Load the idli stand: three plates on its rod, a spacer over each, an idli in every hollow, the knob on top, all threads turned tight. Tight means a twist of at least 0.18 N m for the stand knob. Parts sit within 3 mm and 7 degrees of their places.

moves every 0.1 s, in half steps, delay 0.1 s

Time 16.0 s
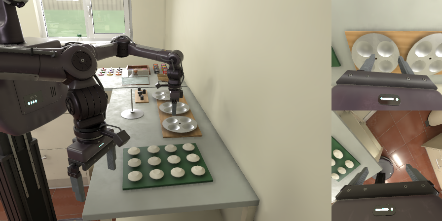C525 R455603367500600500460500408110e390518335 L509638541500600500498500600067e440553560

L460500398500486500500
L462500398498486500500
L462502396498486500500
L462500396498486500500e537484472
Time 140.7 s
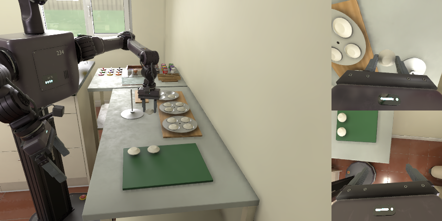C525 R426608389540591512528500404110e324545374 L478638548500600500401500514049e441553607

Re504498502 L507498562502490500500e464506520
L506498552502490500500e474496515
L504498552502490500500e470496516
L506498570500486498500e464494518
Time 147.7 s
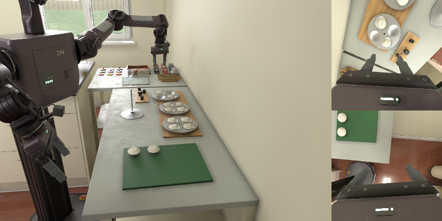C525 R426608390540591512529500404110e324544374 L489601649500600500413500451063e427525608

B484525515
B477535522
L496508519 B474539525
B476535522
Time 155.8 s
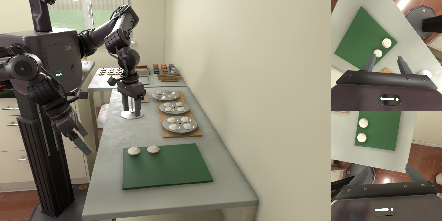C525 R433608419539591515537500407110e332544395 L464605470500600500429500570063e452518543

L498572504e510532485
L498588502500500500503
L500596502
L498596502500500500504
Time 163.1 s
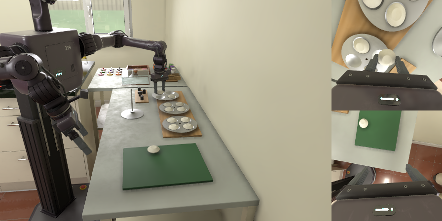C525 R433608419539591515537500407110e333544395 L490638624500600500420500440049e421556641

L506528532502492498500
L501524510502496500500
L498514502
L498504498
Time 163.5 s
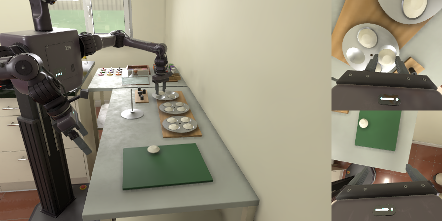C525 R433608419539591515537500407110e333544395 L491644630499600500424499435049e421556641

hold
hold
hold
hold
hold
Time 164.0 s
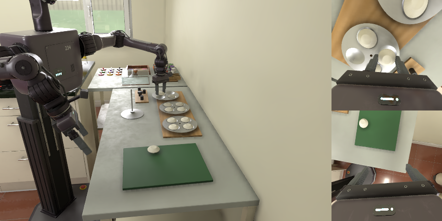C525 R433608419539591515537500407110e333544395 L491644630500600500424500435049e421556641

L498496496
L495496495
hold
hold
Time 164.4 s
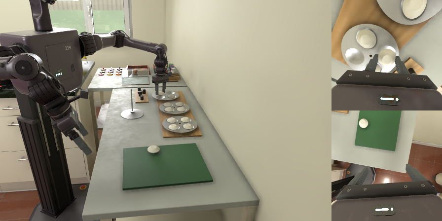C525 R433608419539591515537500407110e333544395 L491644630500600500424500435049e421556641

hold
L500502500
L500508500
L498516500
L498522500
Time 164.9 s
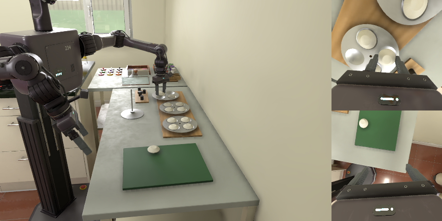C525 R433608419539591515537500407110e333544395 L491645630500600500424500435049e422556641

L498520500
L498510498500500498514
L498504498
hold
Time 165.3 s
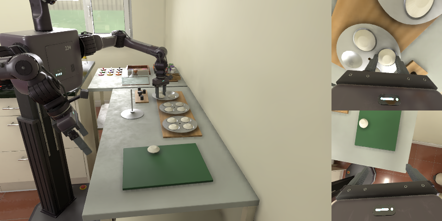C525 R433608419539591515537500407110e333544395 L492649630500600500424500435049e423556640

hold
L498496500
L498492500
L498486498
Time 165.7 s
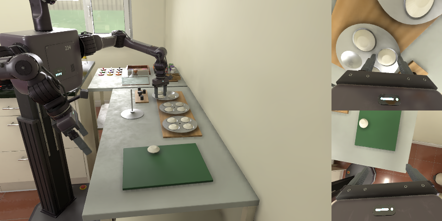C525 R433608419539591515537500407110e333544395 L491649630500600500424500435063e423556640

L496468496
L497452488500502500500
L495454458500510500500
L495466426500518500500
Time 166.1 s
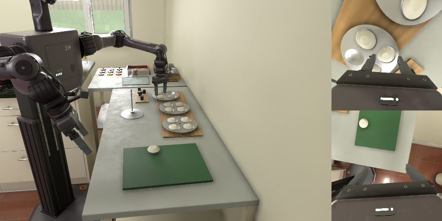C525 R433608419539591515537500407110e333544395 L491643629500600500424500435063e421556641

L495482404500524500500
L493494392500526502500
L493500390500528502500
L493500390500528500500
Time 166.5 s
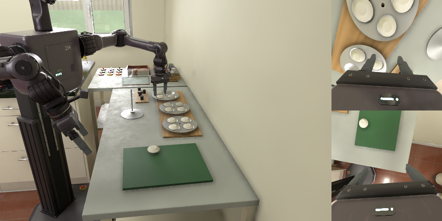C525 R433608419539591515537500407110e333544395 L491639609500600500414500449063e426555639

L491500392500526500500
L493500392500526500500
L493500390498528500500e559484453
L493498390498528500500e560480449
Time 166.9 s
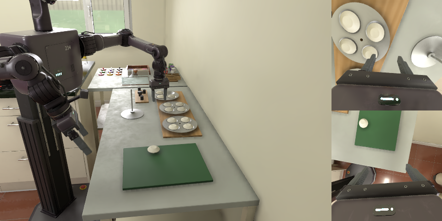C525 R433608419539591515537500407110e333544395 L490639585500600501405500467063e437553632

L495498392500526498500
L493500392500526500500
L493500392498526500500e558478427
L493500392498526500503e555476419
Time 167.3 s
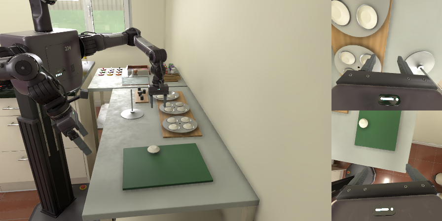C525 R433608419539591515537500407110e333544395 L489639561500600501401500488063e450549620

L493498392500528500500e552486411
L493500392500528500500e546490408
L493500392498526500500
L494498394498526500500
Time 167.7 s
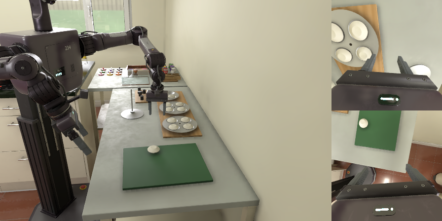C525 R433608419539591515537500407110e332544395 L488640537500600501400500509066e461545601

L494498394500526498500
L494500394500526498500
L493500392500528500500e510496394
L494500394500528500500
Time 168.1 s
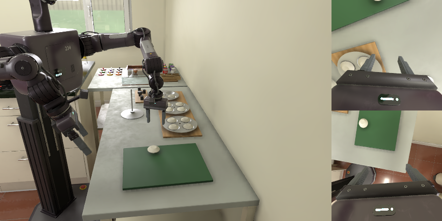C525 R433608419539591515537500407110e332544395 L487640513500600500404500528066e466546579

L496498394498526498500
L494500394498526500500
L494500398498526500500
L495504408500524498500
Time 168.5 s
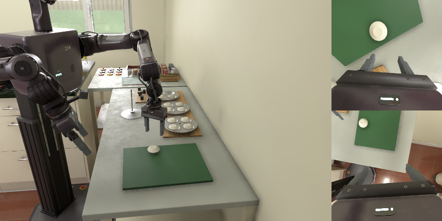C525 R433608419539591515537500407110e332544395 L486640489500600500412499547066e465546556

L497516436500516498500
L498526464498510500500
L501524490
L500514502
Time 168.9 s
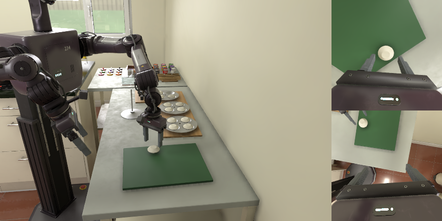C525 R433608419539591515537500407110e332544395 L485644473500600500419499559066e460549539

hold
hold
hold
hold
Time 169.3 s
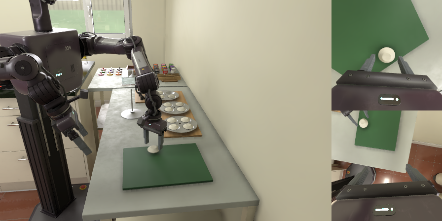C525 R433608419539591515537500407110e332544395 L485646473500600500419500559066e460551539

hold
L499500506
L499500508
hold
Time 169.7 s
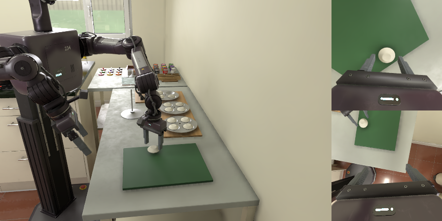C525 R433608419539591515537500407110e332544395 L485646473500600500419500559066e460551539

hold
L498498502
hold
L498500502
L498504502
L498512502
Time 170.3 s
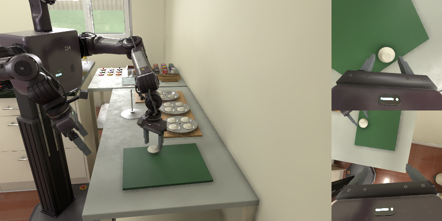C525 R433608419539591515537500407110e332544395 L485646474500600500419500559066e460551539

L498522502
L498526502
L498518502
L498510504
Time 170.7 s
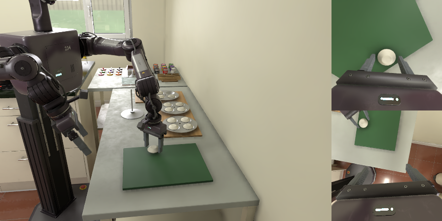C525 R433608419539591515537500407110e332544395 L485650473500600500419500559066e460553538

hold
hold
L498498502500500500483
hold
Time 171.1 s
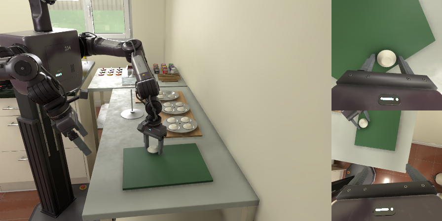C525 R433608419539591515537500407110e332544395 L485652473500600500419500559066e459554538

L498498502
hold
hold
L498494504
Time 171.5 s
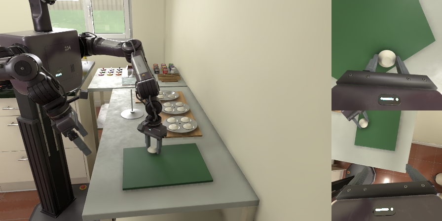C525 R433608419539591515537500407110e332544395 L485652473500600500419500559049e459554538

L498488504
L498472504
L499454508e503468506
L502446532500494500500
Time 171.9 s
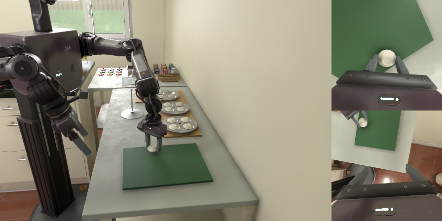C525 R433608419539591515537500407110e332544395 L485649473500600500419500559049e460553538

L505450562500488500500
L510468587500482500500
L513486607500478500500
L513496613500476500500
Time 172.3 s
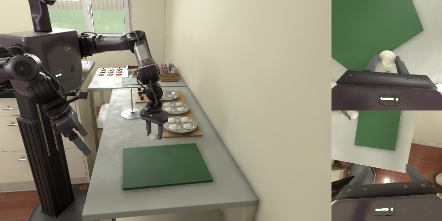C525 R433608419539591515537500407110e332544395 L487639485500600500415500552049e464545552

L513498611500476500500
L511498609500476500500e502498590
L511498609500478502500e495492591
L513498611500478502500
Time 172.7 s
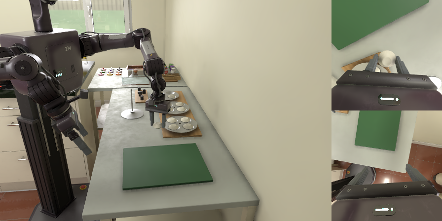C525 R433608419539591515537500407110e332544395 L490639509501600500407501536049e467545575

L513500611500476500500
L513498611500476500500
L513498611500478500500
L513498609502478500500
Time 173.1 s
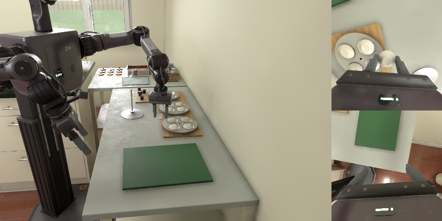C525 R433608419539591515537500407110e332544395 L493639533500600499402500518049e463545596

L513498609502476500500e466500568
L513498609500476500500e463498563
L513498609500478500500e459506563
L513498609500478500500
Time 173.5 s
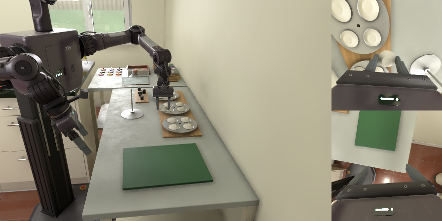C525 R433608419539591515537500407110e332544395 L496638557500600500400500501049e454545613

L513498609500476500500
L513498607502476500500
L513498607502478500500
L511496608500478500500
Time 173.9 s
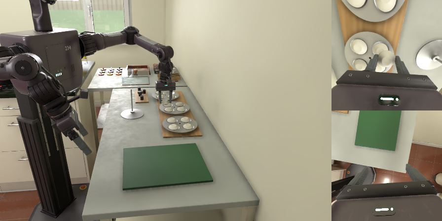C525 R433608419539591515537500407110e332544395 L499638581500600500401500483049e444549625

L511496608500476500500
L513498609502476500500
L513498609502476500500
L513498607500476500500
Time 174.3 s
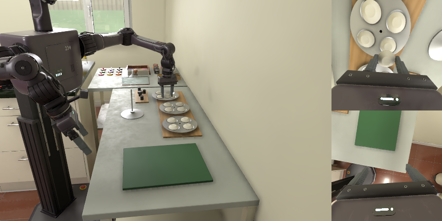C525 R433608419539591515537500407110e332544395 L502638605500600500406500466049e437551632

L513498607500478500500
L511498608502478500500
L511496608502476500500e509494491
L512498603502478500500e520490486
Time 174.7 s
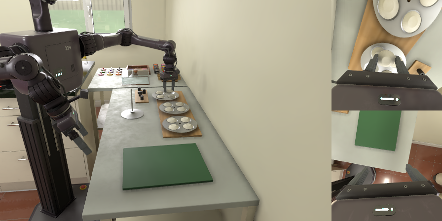C525 R433608419539591515537500407110e333544395 L505638629499600500413499450049e434552634

L513500595502480498500
L508514570502484498500
L502528538
L500526516500496500500
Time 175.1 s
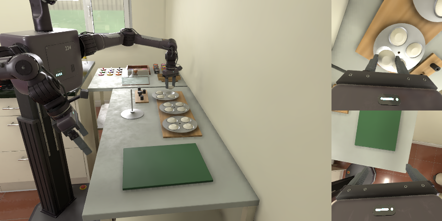C525 R433608419539591515537500407110e333544395 L508640649500600500422500438049e439552630

L498516504
L496506498
hold
hold
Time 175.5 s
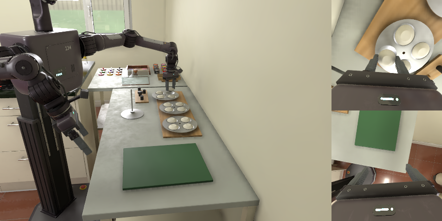C525 R433608419539591515537500407110e332544395 L509644651500600500423499436049e441553629

hold
hold
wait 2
L495496495
hold
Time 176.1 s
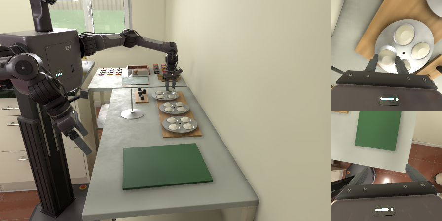C525 R433608419539591515537500407110e333544395 L508644651500600500423500436049e441553629

hold
hold
L498502498
L498508498
L498516498
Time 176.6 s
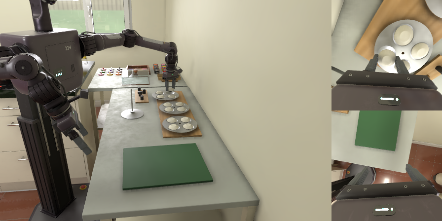C525 R433608419539591515537500407110e333544395 L508644650500600500423500436049e441553629

L496520498
L498516498
L498510498500500500514
hold
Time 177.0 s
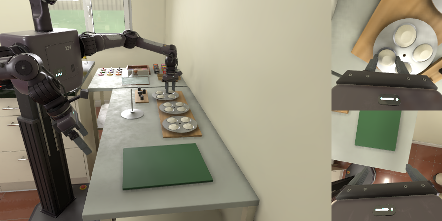C525 R433608419539591515537500407110e333544395 L508649650500600500423499436049e442554628

hold
hold
hold
hold
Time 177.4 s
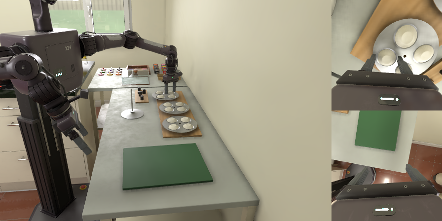C525 R433608419539591515537500407110e333544395 L508649650500600500423499436063e442554628

hold
L498494498
L498486498
L496468496
L495450491500502498500
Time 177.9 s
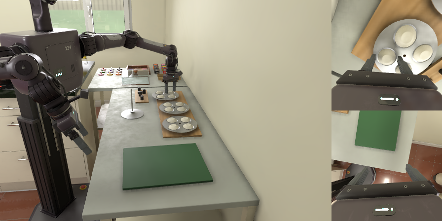C525 R433608419539591515537500407110e333544395 L508647650500600500423500436063e442554628

L494440466496506496500
L491438439491508495500
L488442413487510491500
L488450401485512492500
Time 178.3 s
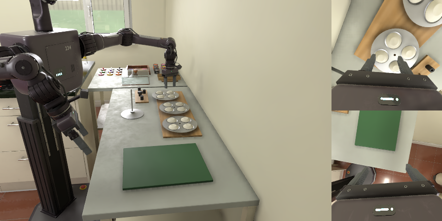C525 R433608419539591515537500407110e332544395 L508635641503600495420500440063e435552633

L488454397483512492500
L488456395483512492500
L486458395483514492500
L486456395483514490500
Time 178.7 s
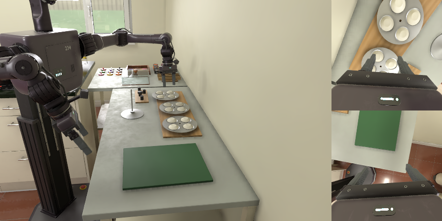C525 R433608419539591515537500407110e333544395 L505625618509598483415499448063e427553638

L486454395483512490500
L486454397483512492500
L488454399483514492500
L489458405485512492500
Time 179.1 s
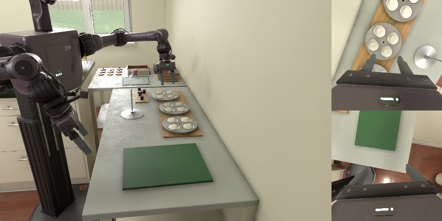C525 R433608419539591515537500407110e333544395 L503616596513595470410499457063e424554640

L489466423487510493500
L491474443489508495500
L494484464
L496492484498502498500
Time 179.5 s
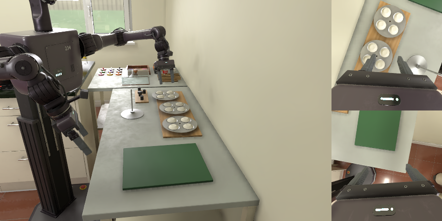C525 R433608419539591515537500407110e333544395 L501609580515591462407500463063e425554639

hold
L498498500
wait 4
L498500502
hold
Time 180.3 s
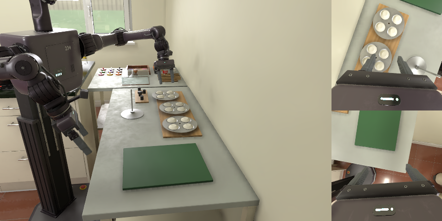C525 R433608419539591515537500407110e333544395 L501608579515591461407500463063e425554639

hold
hold
B500501503
B500502509
B500503519
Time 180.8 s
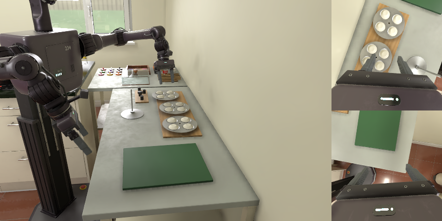C525 R433608420539591515537500407110e333544395 L501609580516591461407500463063e425554639

B500505529
B500507538
L498500504498500500500 B499508546
B499509555
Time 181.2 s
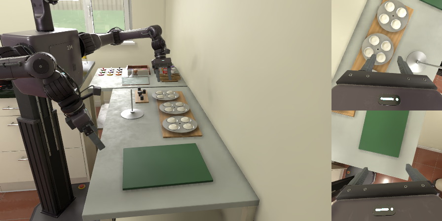C525 R442608428538591519544500410110e345544396 L497609593519591463410500456063e416554647

B499511562
B500512567
B499512571
B499513575
